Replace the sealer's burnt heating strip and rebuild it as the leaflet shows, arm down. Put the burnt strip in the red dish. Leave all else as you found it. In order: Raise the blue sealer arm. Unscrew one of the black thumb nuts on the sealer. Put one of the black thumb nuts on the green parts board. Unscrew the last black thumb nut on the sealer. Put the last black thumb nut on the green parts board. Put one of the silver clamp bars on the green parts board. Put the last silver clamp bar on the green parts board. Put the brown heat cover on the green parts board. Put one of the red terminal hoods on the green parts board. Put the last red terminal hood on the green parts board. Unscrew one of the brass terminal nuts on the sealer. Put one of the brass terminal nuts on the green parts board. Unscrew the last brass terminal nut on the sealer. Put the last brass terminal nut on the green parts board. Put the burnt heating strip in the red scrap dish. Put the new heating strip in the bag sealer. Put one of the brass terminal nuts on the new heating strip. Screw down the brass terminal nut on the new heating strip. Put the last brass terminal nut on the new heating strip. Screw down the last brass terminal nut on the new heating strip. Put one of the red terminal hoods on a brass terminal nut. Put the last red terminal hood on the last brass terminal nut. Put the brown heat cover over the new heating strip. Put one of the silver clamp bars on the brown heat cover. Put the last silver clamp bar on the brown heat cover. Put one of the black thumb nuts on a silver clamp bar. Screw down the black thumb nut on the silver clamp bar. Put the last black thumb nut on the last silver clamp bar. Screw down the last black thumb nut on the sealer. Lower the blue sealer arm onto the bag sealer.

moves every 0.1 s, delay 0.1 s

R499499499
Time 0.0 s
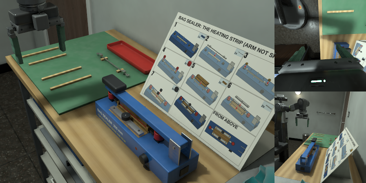C534 R437593425500600500578500563110e348551407

B502503500
B509511500
B517522500
B525532500
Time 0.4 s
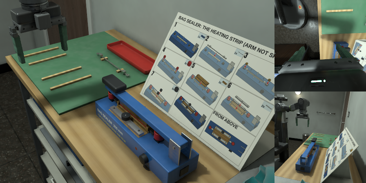C534 R442592425500600500578500563110e353551406

B531540500
B536546500
R500500499 B538549500
B538549500
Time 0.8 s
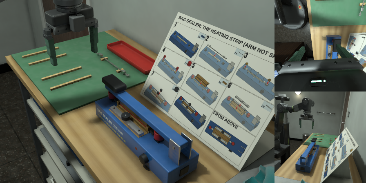C534 R466593422500600500578500563110e377551404

B536546499
B533541499
B527534500
B519525500
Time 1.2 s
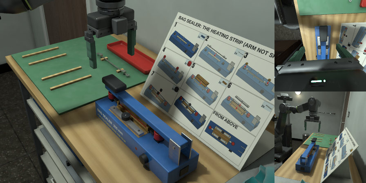C534 R489593419500600500578500562110e400551401

B511514500
hold
hold
hold
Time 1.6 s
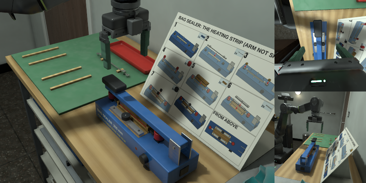C534 R493592419500600500578500562110e404551400

hold
hold
hold
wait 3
R499500499e500496500
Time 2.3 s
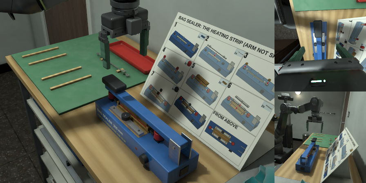C534 R493593419500600500578500562110e404551401

hold
Re499491500
Re499488500
Re499486500
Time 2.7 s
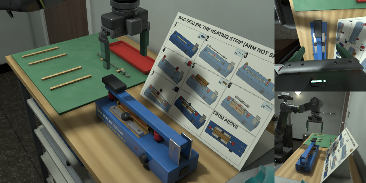C534 R493593419500600500578500562110e403547400

Re499486500
Re499484500
R499500500e499483500
Re500482500
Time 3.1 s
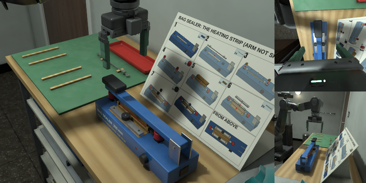C534 R493593419500600500578500562110e403540400

Re500481500
Re501480500
Re501480500
Re501480501
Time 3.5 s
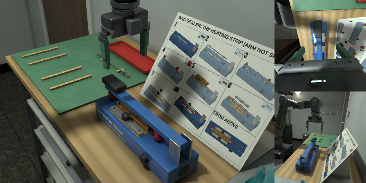C534 R493593419500600500578500562110e403532400

Re502480501
Re502480501
Re503480501
Re503480501
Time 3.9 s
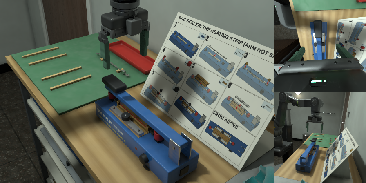C534 R493593419500600500578500562110e403523400

Re504481501
Re504482502
Re504482502
Re505482502
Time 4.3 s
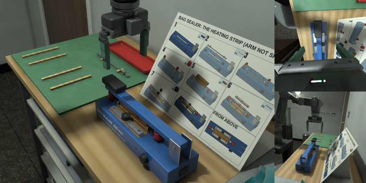C534 R493593419500600500578500562110e404515401

Re505482502
Re505482502
Re506482502
Re506482502
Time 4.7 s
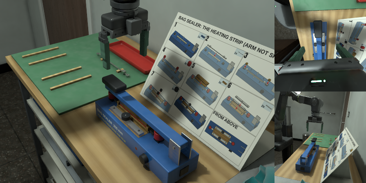C534 R493593419500600500578500562110e406507402

R499499499e506484502
Re505488502
R499499499e504491502
Re503493501
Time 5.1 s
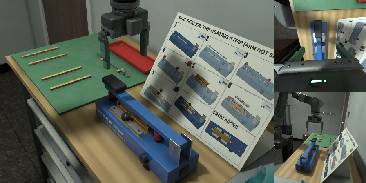C534 R493593419500600500578500562110e408501402

Re503494501
hold
hold
hold
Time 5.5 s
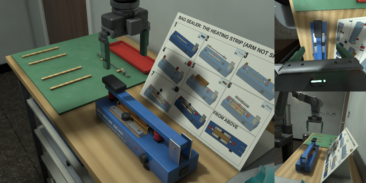C534 R493593419500600500578500562110e409499403

hold
R498501501498500498460
R496503503495500496500
R493506506492500494500
R492509508491501492500
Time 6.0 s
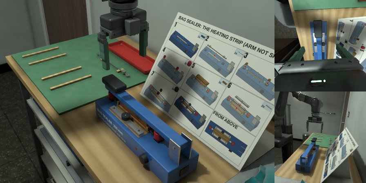C534 R493594420503600495578500562110e407499404

R491511509489501491500
R490512509487501490500
R489512510486501489500
R489512510486501489500
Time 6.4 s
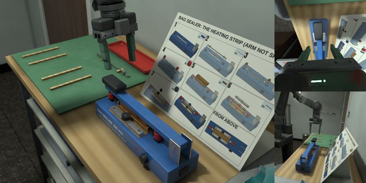C534 R489599424516596477579501561070e403498411

R489512510486501489500
R490512510486501489500
R489512510487501489500
R489511509487501490500
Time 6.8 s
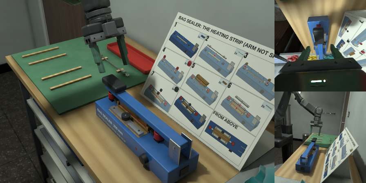C534 R485604429531585458580501559070e402501419

R491509508489501491500
R493507507491501492500
R495505504494500495500
R496503503496500497500
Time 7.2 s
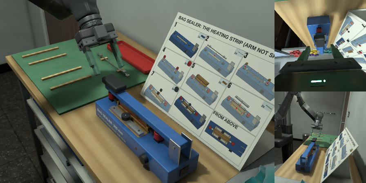C534 R481608433540573445581500558070e402504426

R498501501498500498500
hold
hold
hold
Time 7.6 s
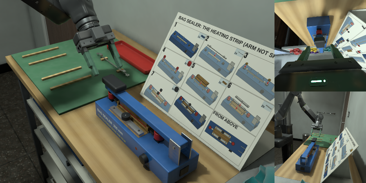C534 R481609434542571443581500559070e402505428

hold
R499499498
R499499497
hold
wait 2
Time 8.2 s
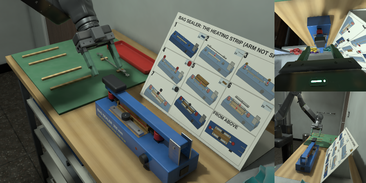C534 R480609433542571443581500559070e402505427

R503506494500501500500
R507513488
R510518484
R510520483
R509517486
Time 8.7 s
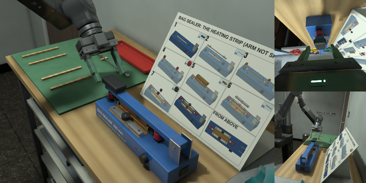C534 R484615429541571442582500558070e408508427

R506512489500500500500
R502506494
R500502497
hold
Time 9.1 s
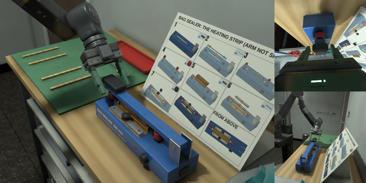C534 R486619425541571442582500558070e410510427

hold
R500499500500500500497
hold
hold
R499500498500500500497
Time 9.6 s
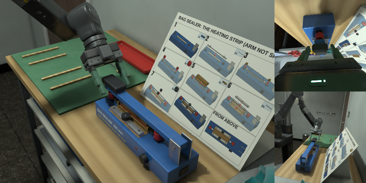C534 R486619425541571442582500558067e410510427

hold
R499499499500500500497
hold
R500499499500500500497
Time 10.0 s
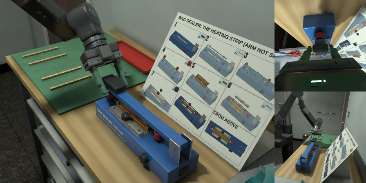C534 R486619425541571442582500558061e410510427

hold
R500500499500500500497
hold
R499500499500500500497
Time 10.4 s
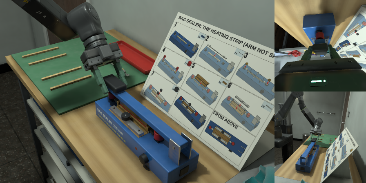C534 R486619425541571442582500558055e411510428

hold
R499499499500500500497
hold
R500499499500500500497
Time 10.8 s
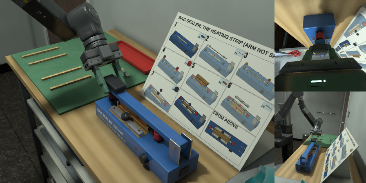C534 R486619425541570442582501558049e410510428

hold
R500500499500500500497
hold
R499499499501500500497
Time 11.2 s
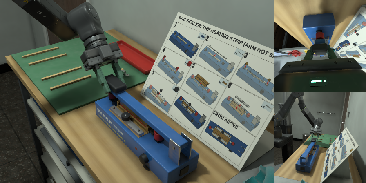C534 R486619425541570442582501558043e411510428

hold
R498499498500500500497
hold
R498500498500500500497
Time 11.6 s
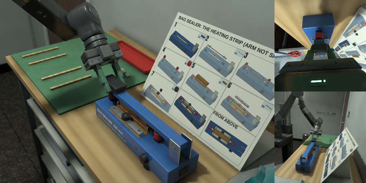C534 R486619425541571442581500558040e410510427

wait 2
R498497498
R498494498
R498490498
R498487497
R499484497
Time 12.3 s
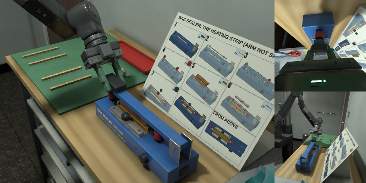C534 R486617425541571443581500558040e409508426

R499481496
R500477495
R501475494
R502473493
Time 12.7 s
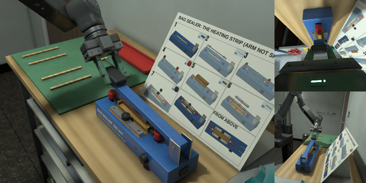C534 R487610424541571443581500558040e406504423

R504470491
R505467489
R506466487
R508466486
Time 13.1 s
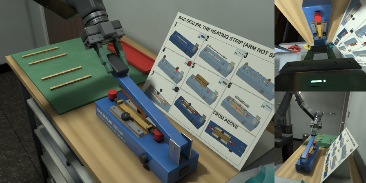C534 R489598422541572443581500558040e402500417

R509466484
R510466482
R511468481
R512469480
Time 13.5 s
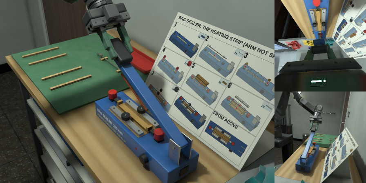C534 R493585416540572444581500558040e399497411

R513470478
R514471477498501499500
R515473476
R516475475
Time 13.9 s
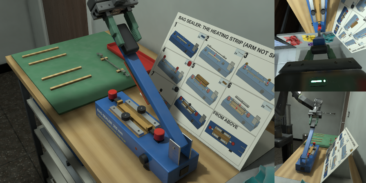C534 R498573409540572443581500558040e398495406

R516477475
R517479473
R518481472
R518483473499500500497
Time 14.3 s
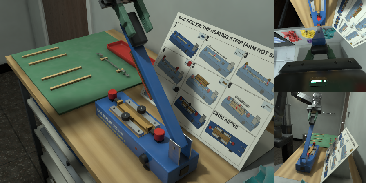C534 R505564398540571443581500558037e400495403

R517483475
R516485475
R515488477
R515490478499500499497
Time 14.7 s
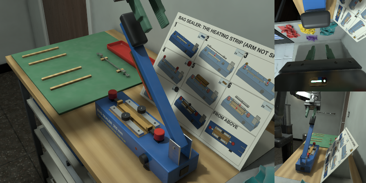C534 R513558388540571443581501558034e403496399

R515491478
R514492479500500499497
R513494480
R511495482500500500497
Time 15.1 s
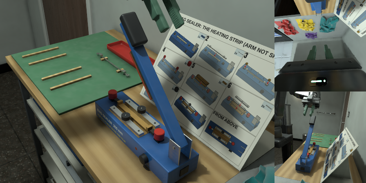C534 R519554379541571442581500558028e407497397

R509497486
R504498492500500500497
hold
R499499499500500500497
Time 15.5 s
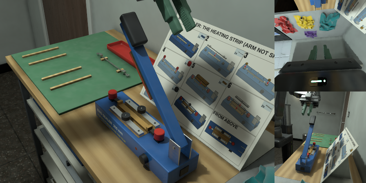C534 R523553374541571442581501558022e409498396

R499499500
R499499500500500500497
hold
R499499499500500499497
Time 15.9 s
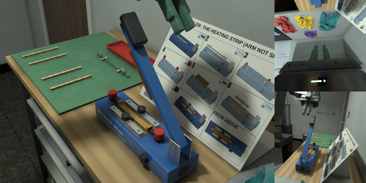C534 R523553374540571442581501558016e409498396

hold
R498500499500500500497
hold
R499499500500500500497
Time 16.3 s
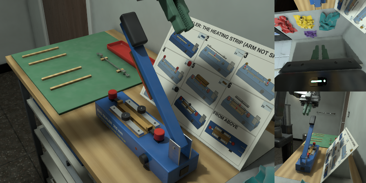C534 R522553374541571442581500558010e409498396

hold
R497498503500500500540
R492497509499500499540
R486495517498500499540
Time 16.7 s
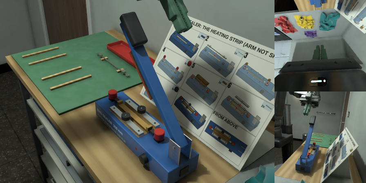C534 R522553375541571442581500558003e408498396

R481493524498500498540
R477492530497500497540
R473492535495501496540
R473495536492500494526
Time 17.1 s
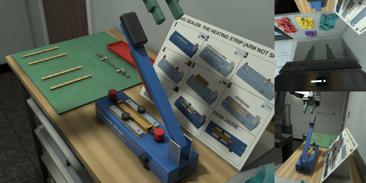C534 R514550386543566439581500558054e400495400

R477500531488500492500
R481505524486500491500
R487508517486500490500
R490510512486500490500
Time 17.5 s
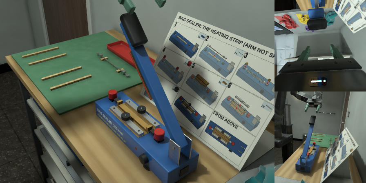C534 R505551399550549429582501558069e397494405

R491511510486500490500
R492512508486500490500
R494514506487500490500
R496517503488500491500
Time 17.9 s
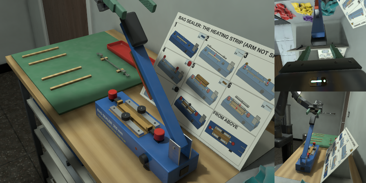C534 R501556404556525421582501558069e401498411

R499520499490500493500
R501521496493500495500
R502517495496500497500
R501511496497500498500
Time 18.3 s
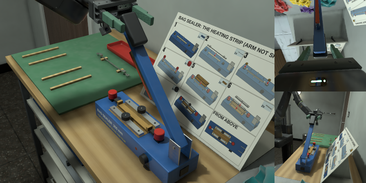C534 R501564404558509419582501558069e408502414

R500505497
hold
hold
R499499499500500500492
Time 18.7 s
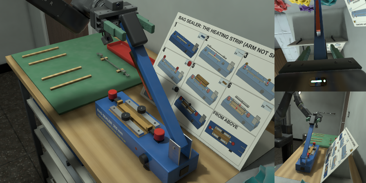C534 R502566403558507419582501558069e410503415

hold
hold
R500500499
R500500499501500500492
hold
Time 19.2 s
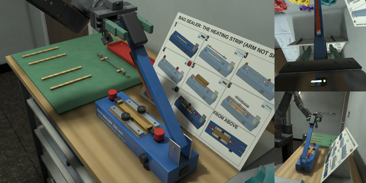C534 R502567403558507419582501558053e410503415

R499499499500500500492
hold
R499499499500500500492
hold
